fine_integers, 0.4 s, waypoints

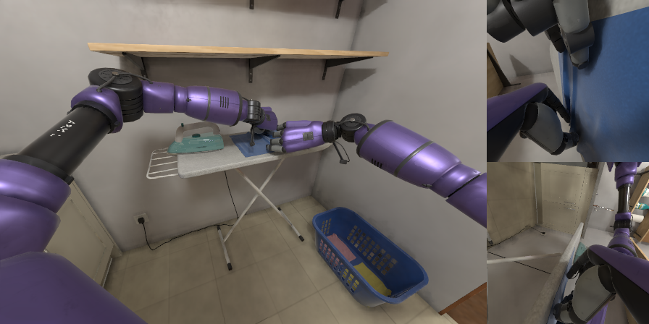R 990 192 901, 64 63 -44, -70 71 0, 54, tips 26 27 217, 26 137 219, 11 76 130, -18 70 116, -38 69 104. L 1146 364 898, 59 59 -55, -70 71 0, 16, tips 25 -52 218, 26 -111 219, 11 -75 127, -17 -70 114, -38 -69 102. Camera 201 37 1258, 78 36 -51, 41 -91 -1
99011,19237,90053,-7782,19072,4911,5402,2596,2657,21732,2630,13745,21920,1114,7612,13011,-1768,7034,11575,-3758,6866,10438,114644,36377,89824,-8318,20274,4511,1562,2541,-5160,21757,2646,-11139,21915,1117,-7545,12735,-1707,-7048,11364,-3765,-6874,10232

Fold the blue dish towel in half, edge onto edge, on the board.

99067,19230,89176,-7743,19102,4969,5440,2730,2563,21819,2639,13800,21917,1112,7596,13005,-1789,7040,11665,-3710,6869,10443,114649,36433,89308,-8381,20372,4483,1602,2618,-5166,21762,2619,-11078,21905,1056,-7601,12661,-1712,-7061,11338,-3682,-6867,10191
